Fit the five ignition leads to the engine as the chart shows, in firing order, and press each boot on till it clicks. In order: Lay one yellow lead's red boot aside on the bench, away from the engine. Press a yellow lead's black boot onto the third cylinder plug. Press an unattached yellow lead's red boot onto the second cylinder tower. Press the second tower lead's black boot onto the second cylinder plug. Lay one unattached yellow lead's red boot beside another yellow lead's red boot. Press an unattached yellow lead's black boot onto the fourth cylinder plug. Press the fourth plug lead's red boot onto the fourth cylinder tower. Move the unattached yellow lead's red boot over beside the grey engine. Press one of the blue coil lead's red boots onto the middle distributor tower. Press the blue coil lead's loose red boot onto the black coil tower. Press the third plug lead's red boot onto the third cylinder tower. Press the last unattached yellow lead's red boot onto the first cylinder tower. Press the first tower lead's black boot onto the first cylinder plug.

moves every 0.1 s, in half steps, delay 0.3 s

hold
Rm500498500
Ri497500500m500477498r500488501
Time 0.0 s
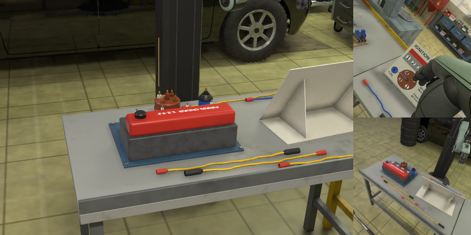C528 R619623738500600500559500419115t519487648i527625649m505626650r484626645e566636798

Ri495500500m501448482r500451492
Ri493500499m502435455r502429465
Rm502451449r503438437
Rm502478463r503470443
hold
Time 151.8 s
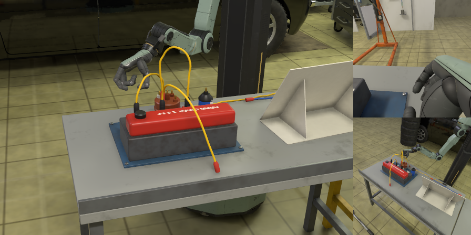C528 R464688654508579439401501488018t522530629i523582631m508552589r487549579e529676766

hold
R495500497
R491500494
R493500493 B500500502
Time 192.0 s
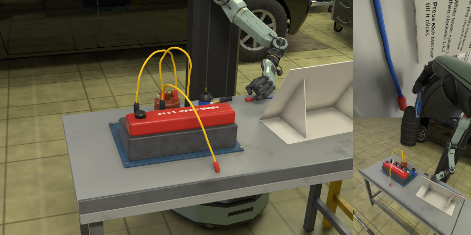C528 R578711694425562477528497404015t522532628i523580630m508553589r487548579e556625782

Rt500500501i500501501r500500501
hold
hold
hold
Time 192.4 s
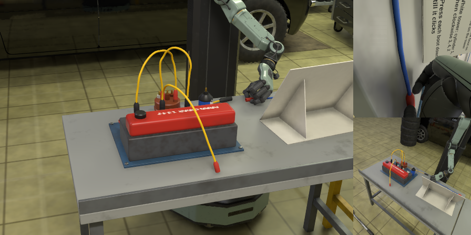C528 R576714694425561475529497404014t522533629i523579630m508553589r487548579e556625782

hold
R500502500
hold
Rt500504500i500496500
Rt500505500i500495500
Ri500495500
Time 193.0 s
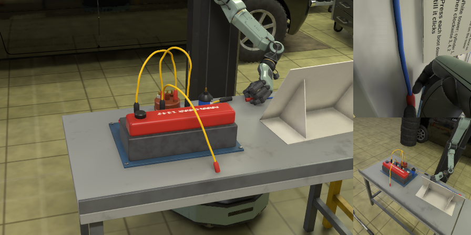C528 R576714694425561475529497404014t522533629i523580631m508553590r487548580e556625782

Ri501495500
Ri501495500
Rt500501500i501495500
Rt500502500i500495500
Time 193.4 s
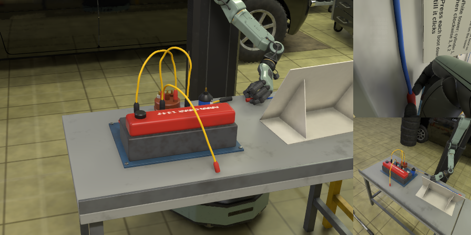C528 R576714694425561475529497404007t522537629i524575631m508553590r487548580e556625782

Rt500503500i500495500
R500502500t500500499i500499499r500500499
Rt500502498i500498498m500500498r500500497
Rt501503497i501497497m500499496r500500496
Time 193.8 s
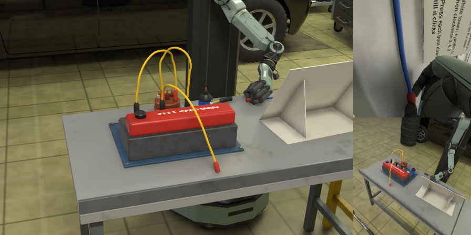C528 R576714694425561475529497404004t522539629i524570631m508553590r487548580e556625782

Rt501504498i501495498
R500502500m500500496r500500496
Rm500500496
Rt501504499m500500496r500500497
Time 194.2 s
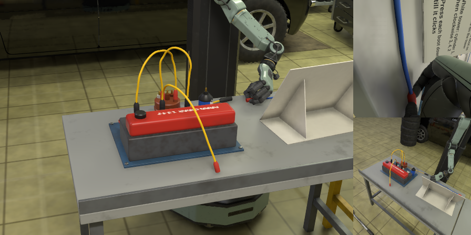C528 R576715694425561475529497404003t522539628i524570630m508552587r487548577e556625782

Rm500500496r500501497
Rm500500496r500501497
Rm500500496r500501497
Rm500500497r500501497
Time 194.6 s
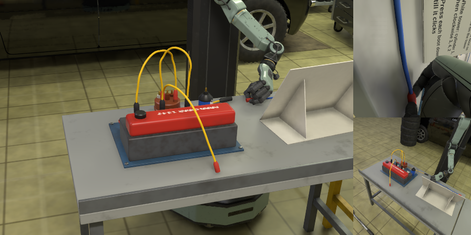C528 R576715694425561475529497404002t522539628i524569630m508552582r487548573e556625782

hold
Rm500501498r500501498
R500498500t501506498i501494497r500502498
R500496498m500502499
R498492488500494502500t500507498i501493497
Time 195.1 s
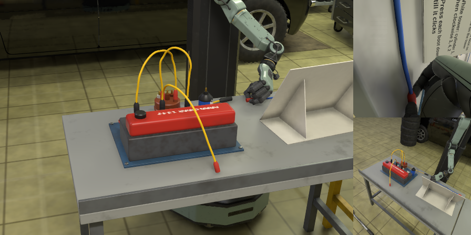C528 R576715694425562475529497404002t522539628i524569630m508552577r486550569e556625782

R495488475499486504500
R486488460497480505500
R474488450497478505500
R463490448497478505500
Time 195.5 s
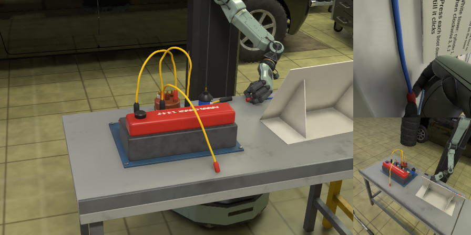C528 R576714693425561474531497405003t522540628i524569630m508554576r486552567e556625782

R458490451498484500500
R456490452500488498500
R453492450500492498500
R447496447498494500500
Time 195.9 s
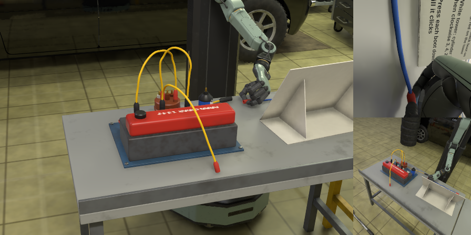C528 R571711682428558462545497411003t522540629i524569631m508554576r486552567e557624787

R442500444
R442502446
R444504446500502500500
R448506455
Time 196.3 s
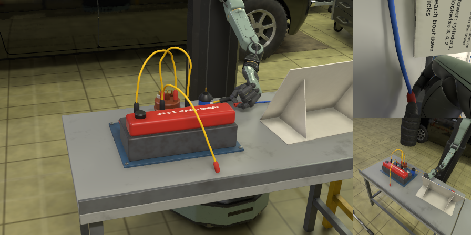C528 R561710671431559458551497414003t522540629i524569631m508554576r486552567e562625788

R456506466500504500500
R469508478
R481510486
R489508494
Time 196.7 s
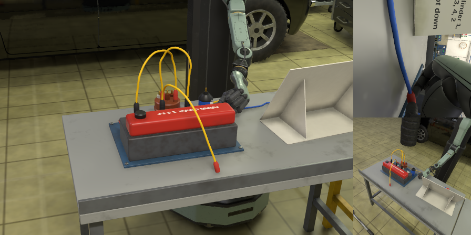C528 R548711660431559458550497414003t522540629i524569631m508554576r486552567e566626779

R496504499
hold
hold
R496502499
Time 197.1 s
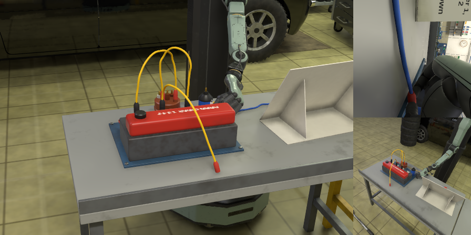C528 R543713656430559459549497413002t521540628i524569631m508554576r486552567e567626775

R493500497t502504499i501494497
R493500497t501501500i501498499
Rt500499500i500501500
hold
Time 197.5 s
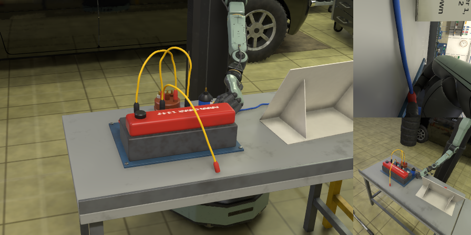C528 R543713656430559459549497413002t521540628i524569631m508554576r486552567e567626774

Rt500499500
Rt500499500i500501500
Rt500497500i499504500
Rt500493501i498510500m500499504r500498503
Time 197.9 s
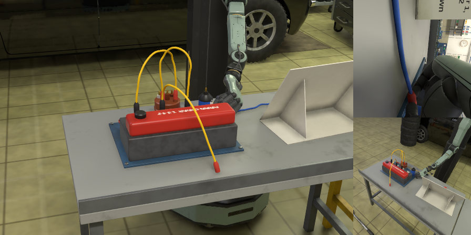C528 R542713656430559459549497413004t521539628i524570631m508554576r486552567e567626774

Rt501492502i499510500m500498508r500497507
Rt501496500i499506500m500498509r500497508
R502502502500502500500t502498500m500499508r500498508
R509506502497508505500m500500506r500499506
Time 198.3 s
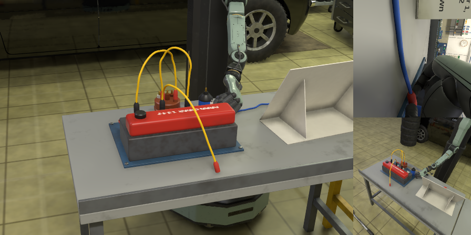C528 R542713656430559459549497413009t521536628i524574631m508554577r486552568e567626774

R515508503493514507500r500500504
R513506504495510505500
hold
Rt500501500
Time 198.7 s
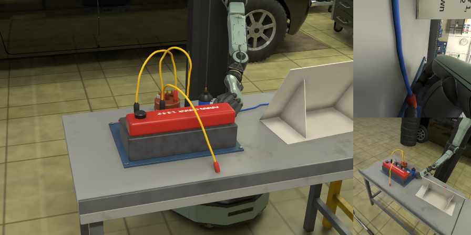C528 R543713656428557460546497412015t521532628i523580631m508552587r487548577e567626773

hold
hold
hold
R498498500t500501500
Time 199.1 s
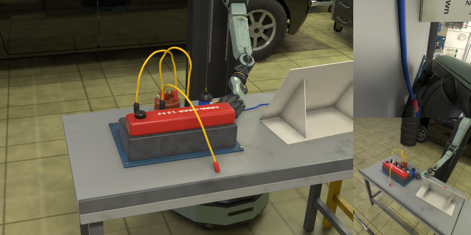C528 R544714656425555462543496410016t523531629i523580631m508552589r487549579e567626771

R496494501i501498500
Rt500505500i501495500
Ri501495500
Ri500495500
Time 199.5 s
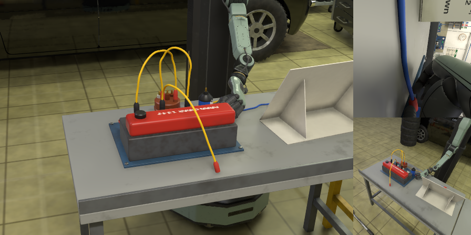C528 R544713656425555462543496410015t522532629i523580631m508552589r487549579e567626771

Ri500495500
Rt500501500i501495500
Rt500502500i501495500
Rt500503500i501495500
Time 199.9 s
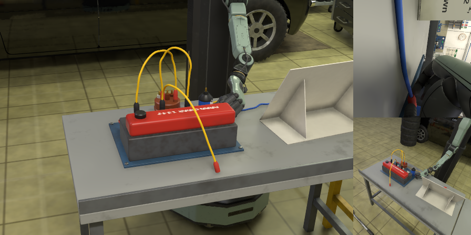C528 R544713656425555462543496410008t523537629i524575631m508552589r487549579e567626772

Rt499500500i500499500
Rt500503498i500496497m500500499r500500499
Rt501508496i501491495m500500496r500500496
Rt502512494i502488493
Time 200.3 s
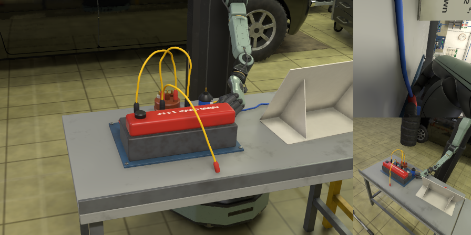C528 R544713656425555462543496410004t522538629i525570631m508552589r487549579e567626772

Rm500500496r500500496
Rt501513495i502487493m500500496r500500497
Rm500500496r500500497
Rm500500496r500501497
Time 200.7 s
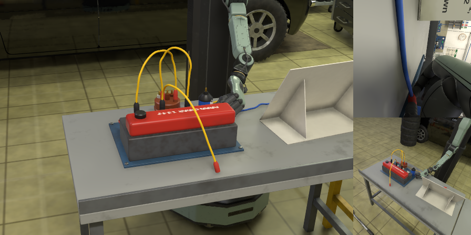C528 R544713656425555462543496410002t522539628i524569630m508552586r487549576e567626772

Rm500500496r500501497
R500496502498500502500
R502480512493502507500i503487493m500500497r500501497
R502462520488502511500
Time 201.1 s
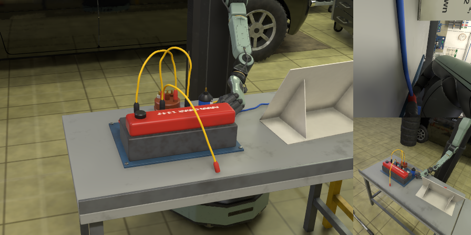C528 R544713656425555462543496410001t522540628i524569631m508552581r487549572e567626772

R488444523483504516500m500501498r500501498
R471430520480506520500r500501498
R455424521480508524500
R442426526479510527500
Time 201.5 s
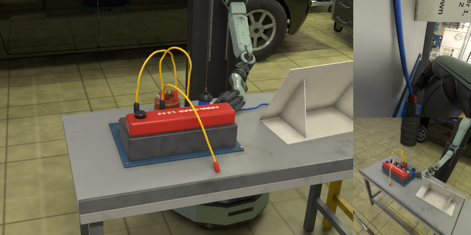C528 R544708659423550461542494410001t522540628i526568631m508553578r487550569e566626776

R432432526481514526500
R422440520482516524500
R413446513484518520500
R409452506487520517500
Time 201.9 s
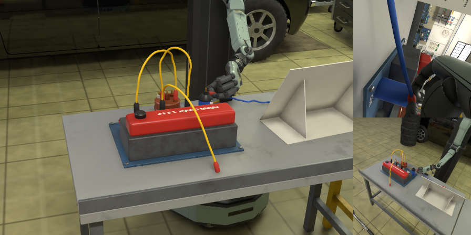C528 R535692664414530459539487409002t522540628i527568631m508554576r486551567e566625785

R405460495488520513500
R399466486488518511500
R398470482489518506500t503511495m500501499
R398472478490518500500
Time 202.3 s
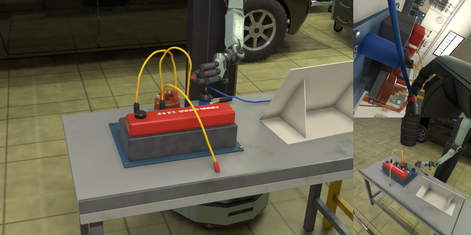C528 R516679667406513468529482406002t522540628i527569631m508554576r486551567e568625786

R398478471489516494500
R400480467487516488500
R402482460488514482500
R406482458487514478500
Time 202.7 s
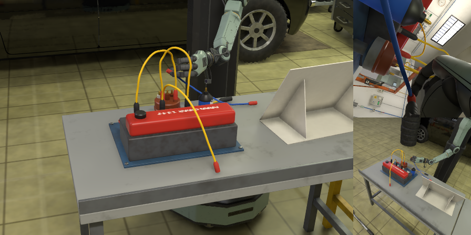C528 R494672664402506480518475405002t523540628i527568631m508554576r486551567e567626775

R425486462484512473500
R446488466482508469500
R466494474481506467500
R482496479481504467500
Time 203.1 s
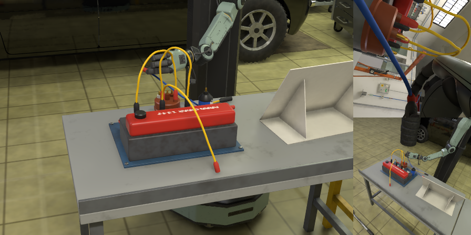C528 R473668657402516489504464407002t523540628i527568631m508554576r486551567e561625761

R495500485481504467500
R502500487480504469500
R508498490480502469500
R511494492480502469500
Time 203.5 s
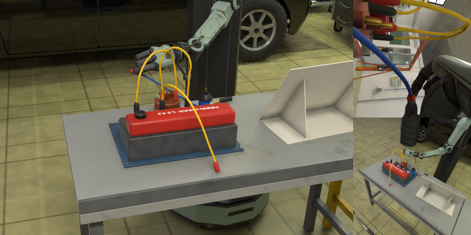C528 R464668651408538490490452413002t523540628i527568631m508554576r486551567e557624755

R511492494480502469500
R511494494478502470500
R511494492478502470500
R513492493480504469500
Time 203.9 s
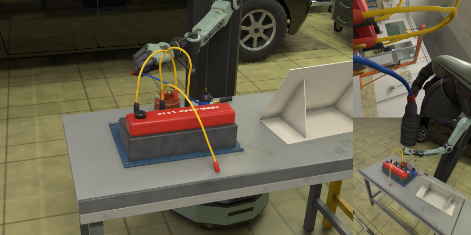C528 R466668648419556484476443421002t523540628i527568631m508554576r486551567e557624755

R515492493480504469500
R519496492480504469500
R521496494480504469500
R525498495482504469500
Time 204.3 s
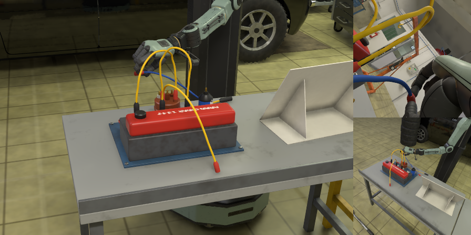C528 R469667646433570475460438432002t523540628i527568631m508554576r486551567e558624757

R527500494482504469500
R527502494483504469500
R527502494485506466500
R525504495485506466500
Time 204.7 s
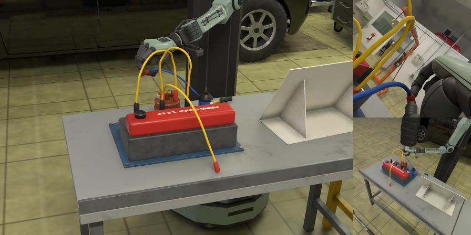C528 R475667644450579465444440443002t523540628i527568631m508554576r486551567e559625759

R524506495485506466500
R524506495485506466500t503512496i501487492
R523508493487508466500
R523512491489508467500
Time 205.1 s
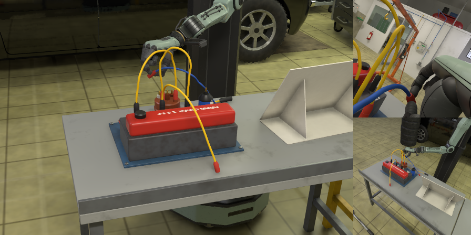C528 R481668643469585457428449453002t523540628i527568631m508554576r486551567e560625760

R522512489489508467500
R521508492491510465500
R521506492491510465500
R521506492491510465500
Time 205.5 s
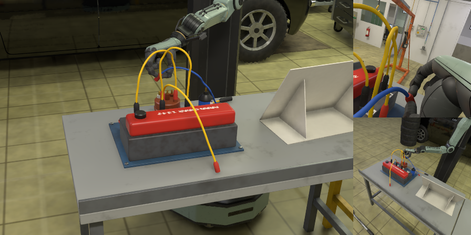C528 R487670641488585449414465462002t524540629i529568631m508554576r486551567e560625760

R519508492493510465500
R517506493494510469500
R509502494496506480500
Rt503512494i498487491
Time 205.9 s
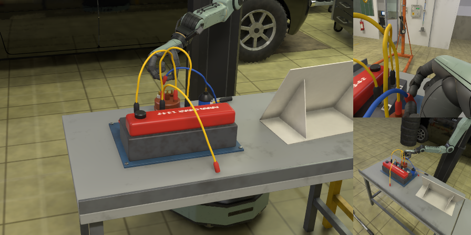C528 R493672639506582443405486471002t524540629i529568631m508554576r486551567e559625759

hold
hold
R500500500i502489494
hold
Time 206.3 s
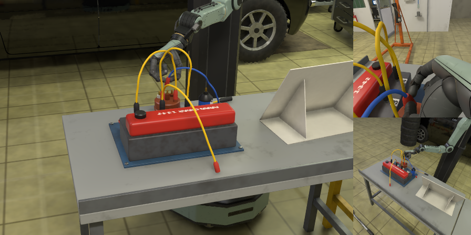C528 R496673637515578439403500476002t524540629i528568631m508554576r486551567e558624757

hold
hold
hold
hold
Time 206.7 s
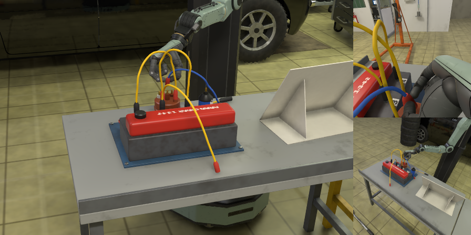C528 R496673637515578439403500476002t525539629i525567630m508554576r486551567e558624757

hold
hold
hold
hold
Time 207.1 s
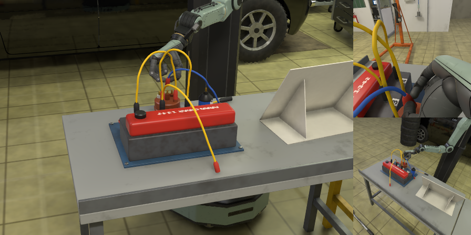C528 R496673637515578439403500476002t525539629i525567630m508554576r486551567e558624757

hold
hold
hold
hold
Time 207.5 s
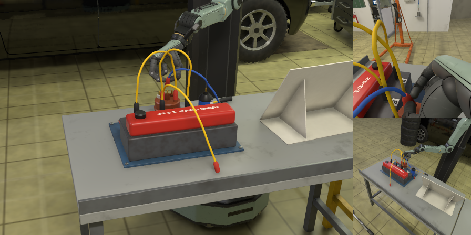C528 R496673637515578440403500476002t525540629i525567630m508554576r486551567e558624757

hold
hold
hold
hold
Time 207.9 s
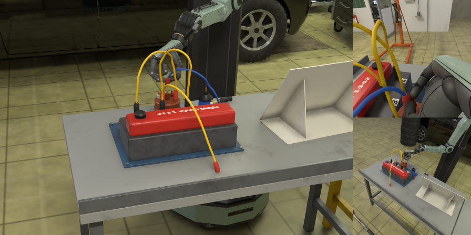C528 R496673637515578439403500476002t525540629i525567630m508554576r486551567e558624757

Rt501513493
hold
hold
hold
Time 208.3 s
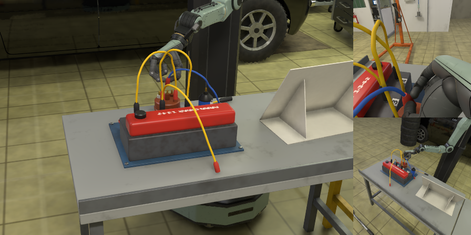C528 R496673637515578439403500476002t525540629i525567630m508554576r486551567e558624757

hold
hold
hold
hold
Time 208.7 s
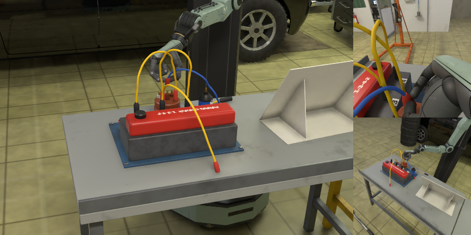C528 R496673637515578439403500476002t524540629i525567630m508554576r486551567e558624757

hold
hold
hold
hold
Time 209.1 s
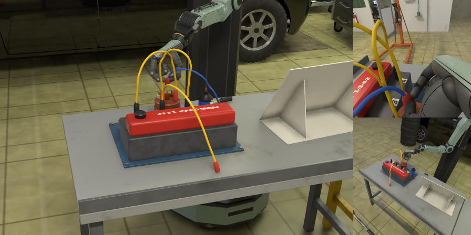C528 R496673637515578439403500476001t524540629i525567630m508554576r486551567e558624757

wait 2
R500502500
R500508498
R501510496
R501510496
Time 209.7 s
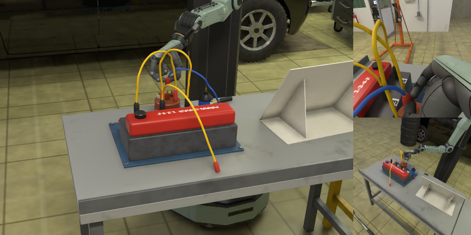C528 R496673637515578439403500476002t524540629i525567630m508554576r486551567e558624757

R501510496
R501512496
R500512498t501513492i502490495
R500510502
